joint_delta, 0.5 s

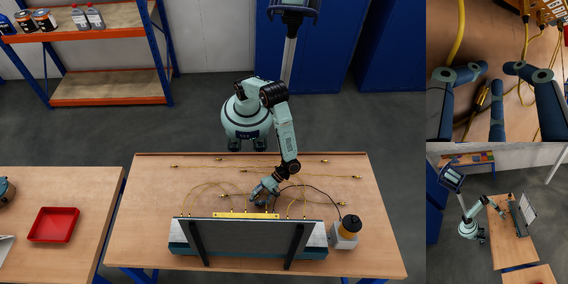R joints -23 43 104 95 -59 29, 547 22 25, 46 -70 -54, -57 -71 42, 23, tips 0 -23 147, 16 9 146, -16 9 147. Torso joints 280. Base. Camera 1204 -18 1310, -62 -11 -78, -6 99 -10

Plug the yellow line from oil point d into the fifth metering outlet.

R487459634321538606498t500504500i500500500m500500500
